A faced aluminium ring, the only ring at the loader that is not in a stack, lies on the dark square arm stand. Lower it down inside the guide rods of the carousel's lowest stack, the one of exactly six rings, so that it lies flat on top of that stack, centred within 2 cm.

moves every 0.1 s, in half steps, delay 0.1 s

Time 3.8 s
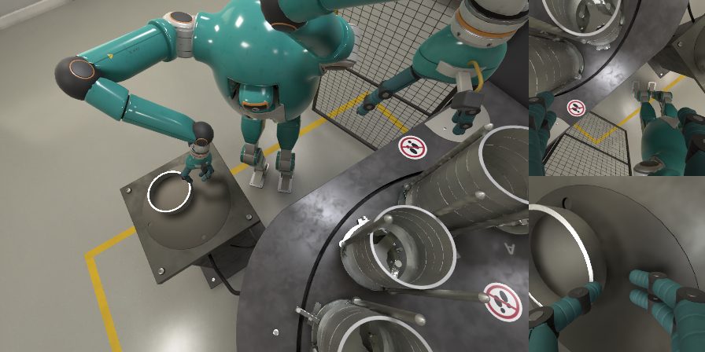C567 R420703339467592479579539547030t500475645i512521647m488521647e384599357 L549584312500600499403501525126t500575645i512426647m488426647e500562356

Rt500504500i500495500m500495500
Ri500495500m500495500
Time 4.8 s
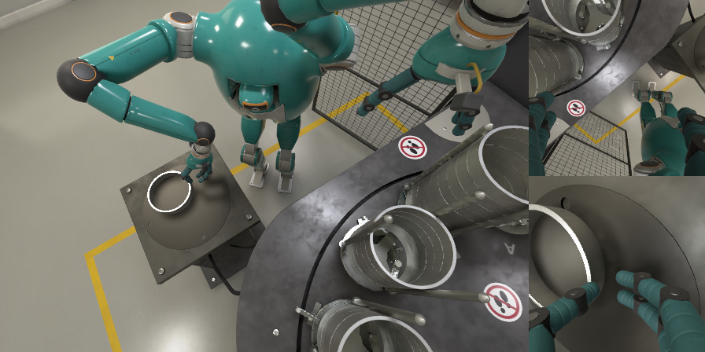C567 R420704339466592479579540547017t500473644i512507647m488507647e384600357 L549584312500600499403501525126t500575645i512426647m488426647e500563356

Rt500519495i500487493m500487493
Rt500526491i500483491m500483491
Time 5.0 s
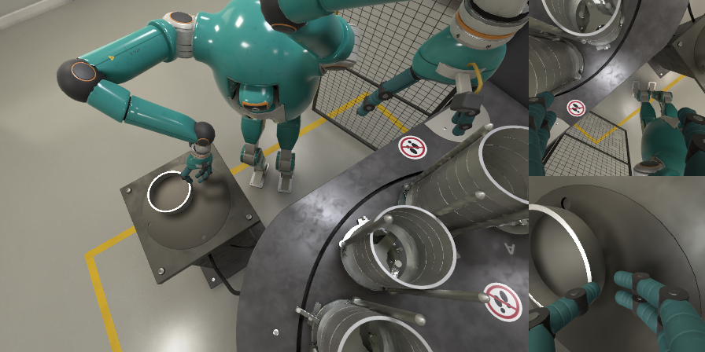C567 R420704338466592479579540547013t500474644i512504645m488504645e384600357 L549584312500600499403501525126t500575645i512426647m488426647e500562356

hold
R502520502
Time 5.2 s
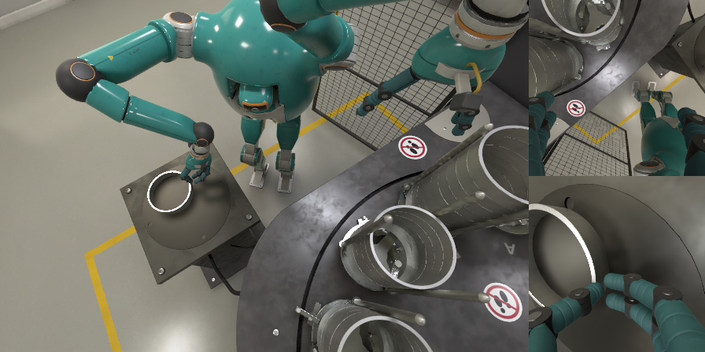C567 R419704338466592479579540547000t500479642i512493639m488493639e384600357 L549584312500600499403501525126t500575645i512426647m488426647e500562356

Rt500519493i500497499m500497499
Rt500517494
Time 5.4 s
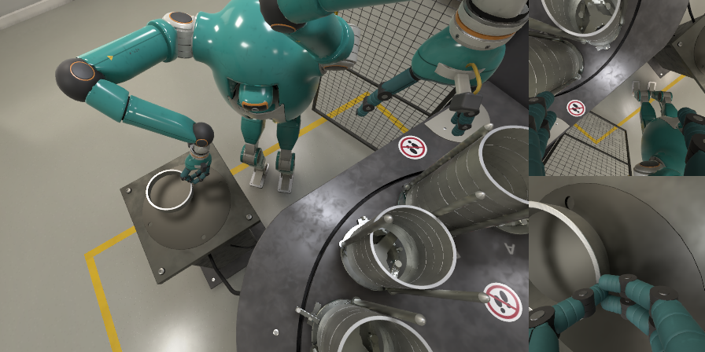C567 R419704338466592479579540547000t500484640i512491638m488491638e384600357 L549584312500600499403501525126t500575645i512426647m488426647e500562356

Ri500496499m500496499
Rt500514496
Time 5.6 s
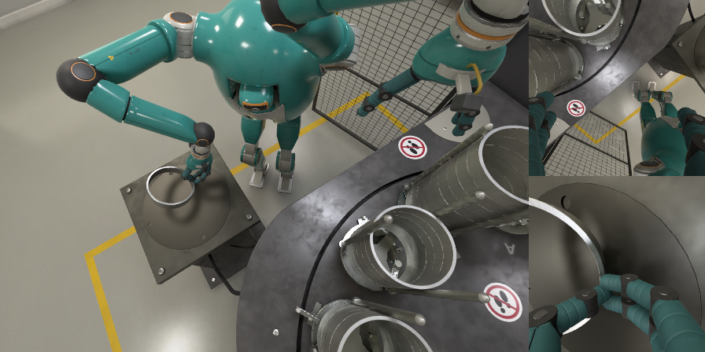C567 R420704338467592480579539548000t500488639i512492639m488492639e384600357 L549584312500600499403500525126t500575645i512426647m488426647e500563355

Ri500493497m500493497
Rt500515494
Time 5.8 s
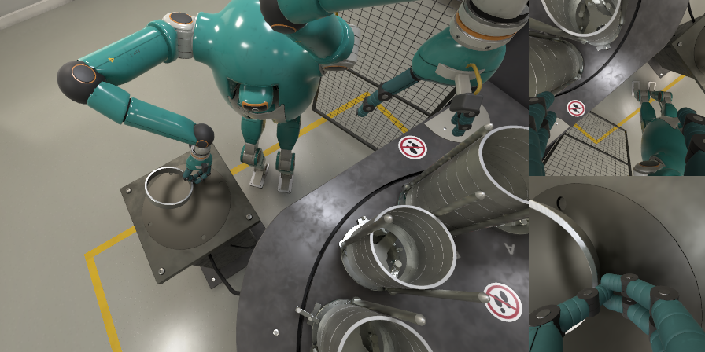C567 R419706338468593481579538548000t500488641i512493640m488493640e383601357 L549584311500600500403501525126t500575645i512426647m488426647e500563356

Rt500515493
Rt500497504i500511506m500511506
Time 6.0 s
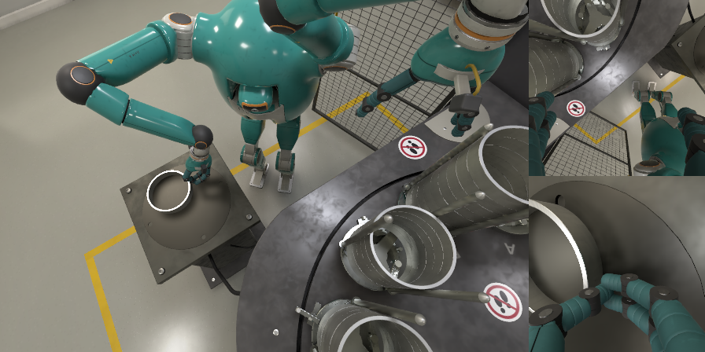C567 R419706338468593481579537548000t500488642i512493641m488493641e383601357 L549584311500600499403501525126t500575645i512426647m488426647e500562356

Rt500497504
Rt500499503i500510505m500510505
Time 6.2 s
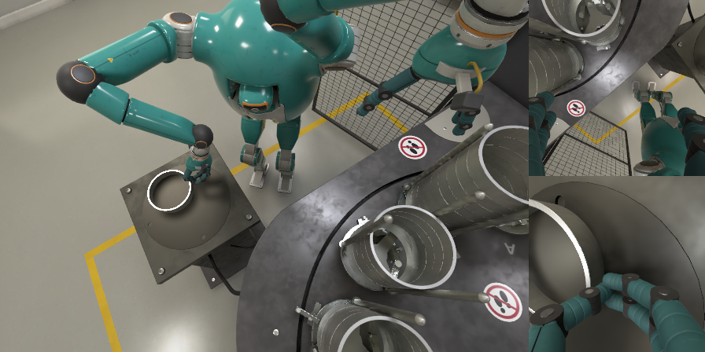C567 R419706338468593481579537548000t500487644i512496643m488496643e383601357 L549584312500600499403501525126t500575645i512426647m488426647e500562356

Rt500503501
Rt500505500
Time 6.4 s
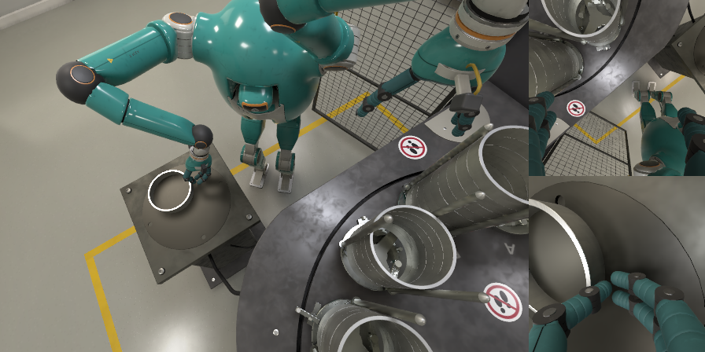C567 R419706338468593481580537548000t500486646i512503646m488503646e383601357 L549584311500600499403501525126t500575645i512426647m488426647e500562356

Rt500506499
Rt500505500
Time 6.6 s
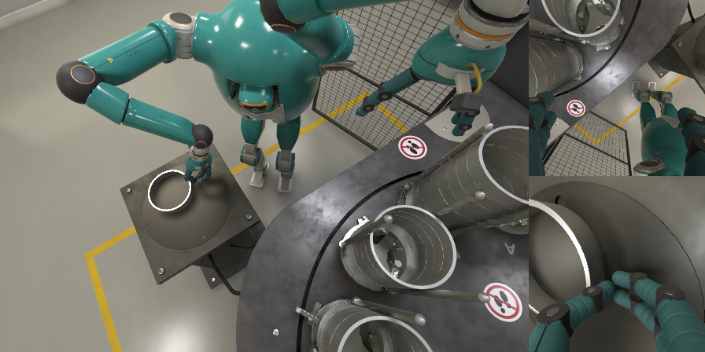C567 R419706338468593481580537548000t500490646i512504646m488504646e383601357 L549584312500600499403501525126t500575645i512426647m488426647e500562356

Rt500506497i500496498m500496498
R500492500t500502498i500498498m500498498
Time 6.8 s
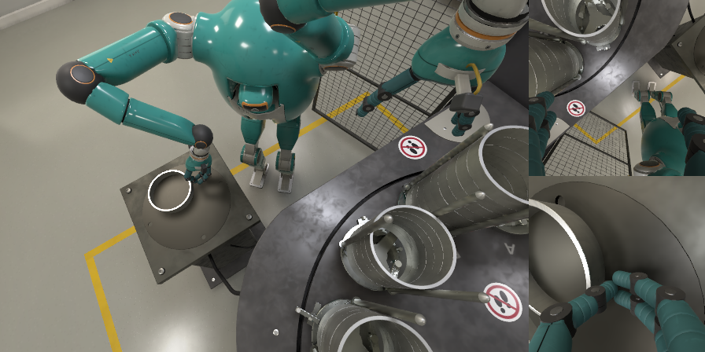C567 R419706338468593481580537548000t500492645i512504647m488504647e383601357 L549584311500600499403501525126t500575645i512426647m488426647e500562356

R500476500t500495500i500506500m500506500
R500466500t500487501i500515501m500515501
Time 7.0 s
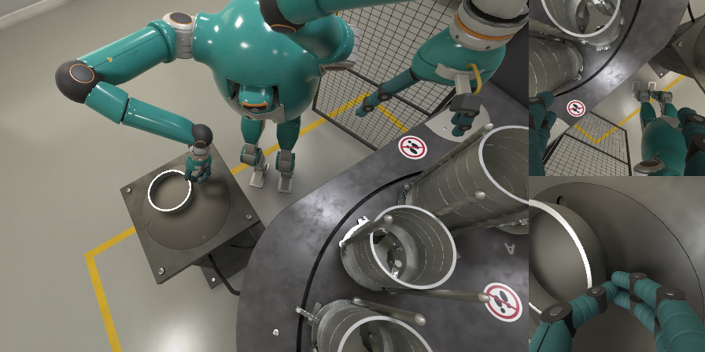C567 R419705338468593481580537548000t500493644i512503645m488503645e383601357 L549584311500600499403501525126t500575645i512426647m488426647e500562356

R500462500t500485501i500518501m500518501
R496464502
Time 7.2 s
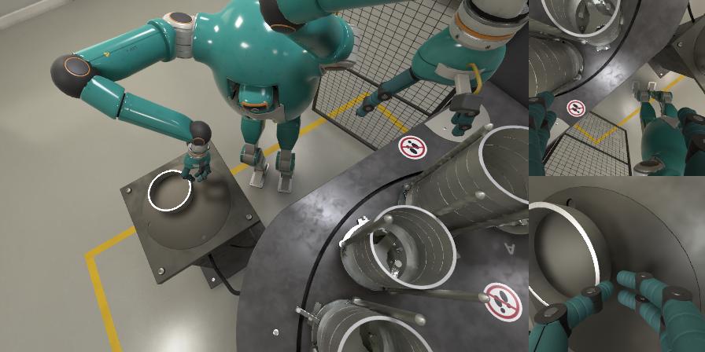C567 R419701338468593480580537548009t500485645i512511646m488511646e382598359 L549584311500600499403501525126t500575645i512426647m488426647e500562356

R486470501
R476480500e482480523
